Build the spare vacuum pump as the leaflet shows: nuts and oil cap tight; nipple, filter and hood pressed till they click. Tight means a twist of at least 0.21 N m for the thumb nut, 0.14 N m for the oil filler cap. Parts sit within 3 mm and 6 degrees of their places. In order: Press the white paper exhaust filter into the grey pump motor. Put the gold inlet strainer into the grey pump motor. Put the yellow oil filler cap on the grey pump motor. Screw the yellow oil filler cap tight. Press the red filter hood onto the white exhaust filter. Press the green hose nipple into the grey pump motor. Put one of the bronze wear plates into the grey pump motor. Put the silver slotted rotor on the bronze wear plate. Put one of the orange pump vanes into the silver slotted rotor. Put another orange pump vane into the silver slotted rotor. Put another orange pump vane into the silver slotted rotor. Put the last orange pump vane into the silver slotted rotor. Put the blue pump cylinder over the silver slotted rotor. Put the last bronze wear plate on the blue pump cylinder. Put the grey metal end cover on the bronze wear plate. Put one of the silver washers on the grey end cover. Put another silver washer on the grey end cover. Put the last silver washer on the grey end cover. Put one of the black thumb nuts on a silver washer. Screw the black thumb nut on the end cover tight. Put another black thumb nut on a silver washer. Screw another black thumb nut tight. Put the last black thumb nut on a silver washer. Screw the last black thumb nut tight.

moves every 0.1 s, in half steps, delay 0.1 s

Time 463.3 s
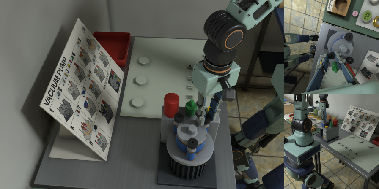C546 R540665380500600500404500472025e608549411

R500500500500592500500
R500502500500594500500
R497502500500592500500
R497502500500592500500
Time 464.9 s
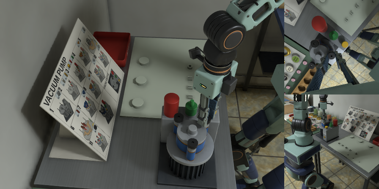C546 R540666381500600500580500560025e609549409

R499502502500592500500
R499500502500592500500
R499502502500592500500
R499502502502590501500
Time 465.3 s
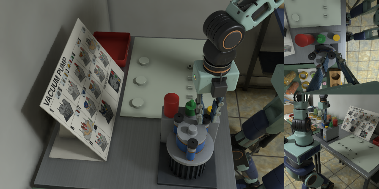C546 R540666381500600500600500494025e609549408

R499502502502586501500
R499502502500578500500
R499502502500560500500
R499502502502544501500
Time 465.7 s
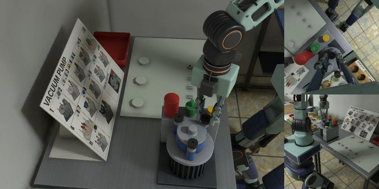C546 R540666381500600500583500445025e609549408

R499502502502522501500
hold
hold
R500500500500500500500
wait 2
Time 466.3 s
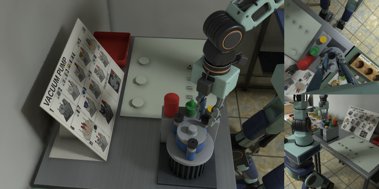C546 R540666381500600500574500433025e609549408

hold
R500500500500498500514
R500500500500500500510
R500500500500500500500
hold
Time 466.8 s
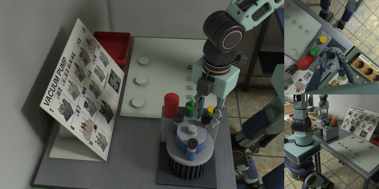C546 R540666381500600500574500433035e609549408

R500500500500498500500
R500500500500486500500
R500500500500470500500
R500500500500450500500
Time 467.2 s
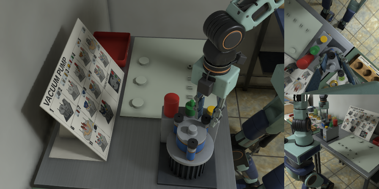C546 R540666381500600500581500442035e609549408

R500500500500436500500
R500500500500418500500
R499500502500404500500
R499500502500400500500
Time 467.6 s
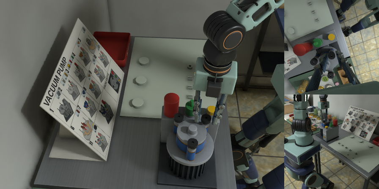C546 R540666381500600500600500498035e609549408

R500500500500398500500
R500500500500396500500
R500500500500398500500
R500500500500398500500
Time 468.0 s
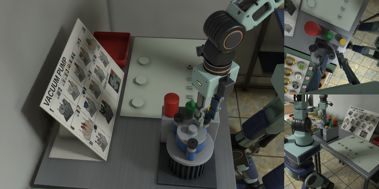C546 R539666381500600500573500568035e609549409

R500500500500396500500
R500500500500396500500
R499500502500398500500
R500500500501398498500
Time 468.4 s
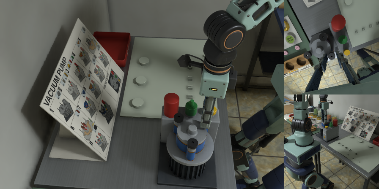C546 R539666381500600500513500599035e609549410

R500500500501398498500
R500500500500396500500
R500500500500396500500
R500500500500400500500
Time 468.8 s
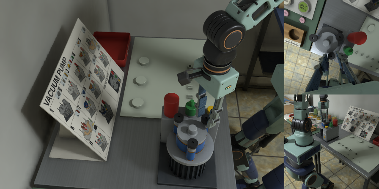C546 R539666381500600500432500574035e608549411

R501500498500398500500
R502500501500398500500
R500500500500396500500
R500500500500396500500
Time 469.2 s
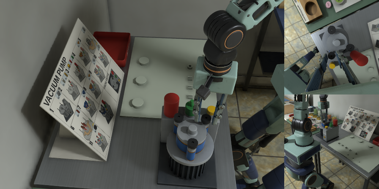C546 R540666381500600500400500505035e608549411

R501500498500396500500
R500500500500396500500
R498500499500396500500
R500500500500396500500
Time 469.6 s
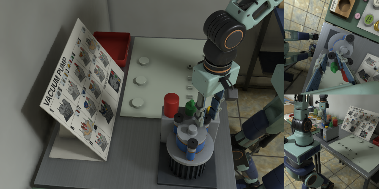C546 R540666380500600500426500432035e607549412

R500500500500400500500
R500500500500410500500
R499500502500422500500
R500500500500440500500
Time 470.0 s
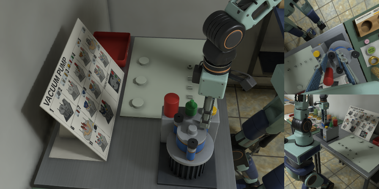C546 R540666381500600500485500401035e607549413

R500500500500458500500
R500500500500478500500
hold
R500498500500500500500
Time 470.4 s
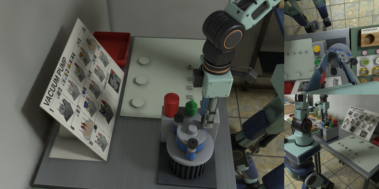C546 R540666381500600500505500400035e607549413

R500500500500500500465
R500500500
hold
hold
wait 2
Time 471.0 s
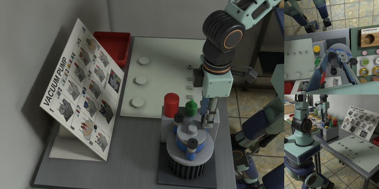C546 R540665381500600500505500400035e607549413

hold
hold
hold
hold
R502500501500508500500
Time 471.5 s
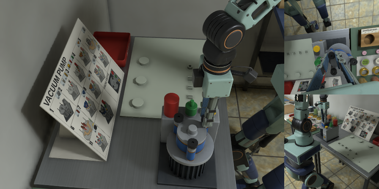C546 R540665381500600500505500400025e607549413

R502500501500522500500
R502502501500542500500
R500502500500562500500
R500502500500578500500
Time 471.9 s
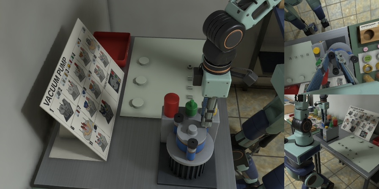C546 R540665381500600500482500402025e607549413

R500502500500586500500
R500502500500590500500
R500502500500590500500
R500502500500592500500
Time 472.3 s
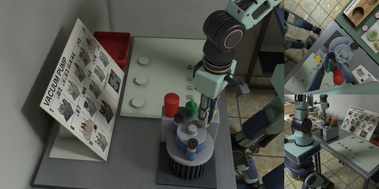C546 R540665381500600500426500433025e607549412

R500502500500592500500
R500502500500590500500
R500502500500592500500
R500500500500594500500
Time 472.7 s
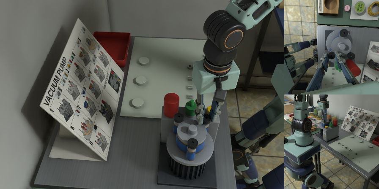C546 R540666380500600500401500487025e608549412

R500500500500594500500
R500502500500592500500
R498502499500590500500
R498502499500590500500
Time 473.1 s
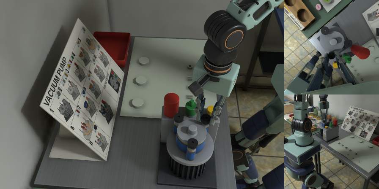C546 R540666380500600500421500562025e608549411

R497502500500592500500
R497502500500592500500
R499500502500590500500
R499500502500592500500
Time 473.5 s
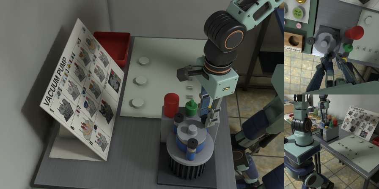C546 R540666381500600500479500598025e608549410

R499502502500592500500
R499502502500592500500
R499502502500592500500
R499502502500590500500
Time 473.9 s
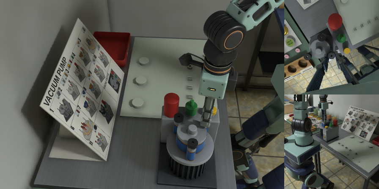C546 R540666381500600500547500589025e608549410

R499502502500592500500
R499502502500592500500
R499502502500592500500
R499502502500590500500
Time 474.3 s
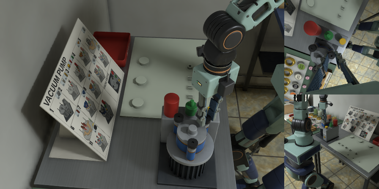C546 R540666381500600500593500538025e608549409

R499500502502592501500
R499502502502592501500
R500502503500584500500
R500502503500580500500
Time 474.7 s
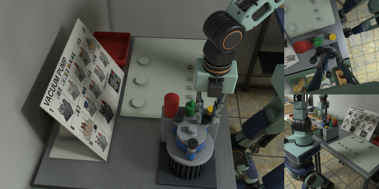C546 R540666381500600500598500479025e609549409

R500502503502564501500
R500502503502546501500
R500500503500524500500
hold
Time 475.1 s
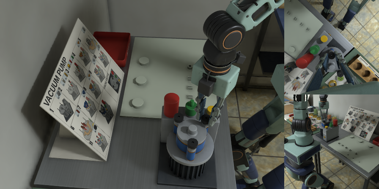C546 R540666381500600500575500434025e609549408

hold
R500500500500500500500
hold
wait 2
R500500500500500500515
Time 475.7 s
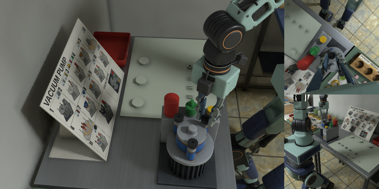C546 R540666381500600500574500433025e609549408

R500500500500500500510
hold
R500500500
R500500500500498500500
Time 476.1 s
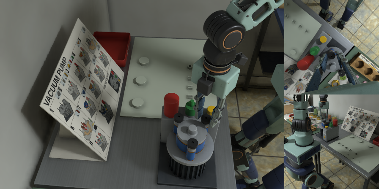C546 R540666381500600500574500433035e609549408

R500500500500486500500
R502498501500472500500
R502498501500454500500
R500500500500438500500
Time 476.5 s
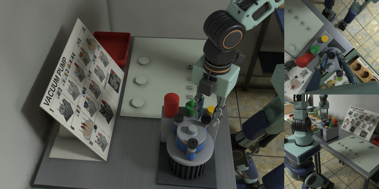C546 R540665381500600500586500449035e609549409

R500500500500420500500
R497500500500406500500
R499500502500400500500
R500500500500398500500
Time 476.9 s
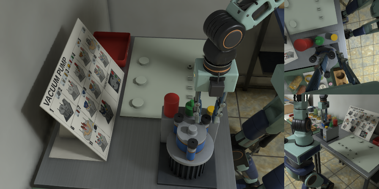C546 R539665381500600500599500515035e609549409

R500500500500396500500
R500500500500396500500
R500500500500398500500
R500500500500396500500
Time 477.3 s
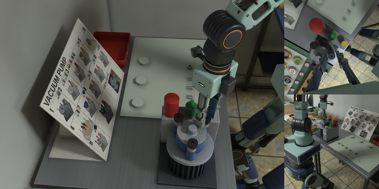C546 R539665381500600500560500580035e608549410

R500500500500398500500
R500500500500398500500
R501500498500398500500
R500500500500396500500
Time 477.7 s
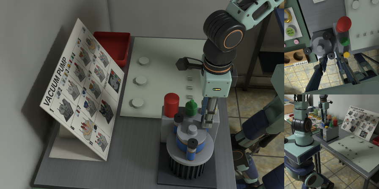C546 R539665381500600500485500599035e608549410

R500500500500398500500
R499500502500398500500
R500502500500398500500
R500502500500400500500
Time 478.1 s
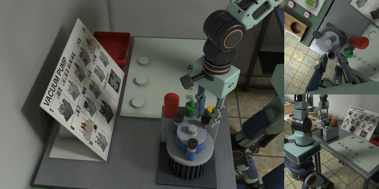C546 R539666381500600500421500561035e608549411

R500500500500396500500
R500500500500396500500
R500500500500398500500
R500500500500398500500
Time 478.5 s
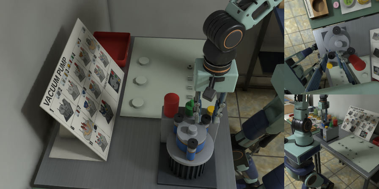C546 R540666380500600500401500487035e607549412

R500500500500398500500
R500500500500396500500
R500500500500398500500
R500500500500398500500
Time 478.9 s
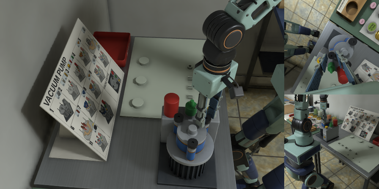C546 R540666381500600500439500421035e607549413

R499500502500408500500
R500500500500422500500
R502500501500440500500
R502500501499456502500
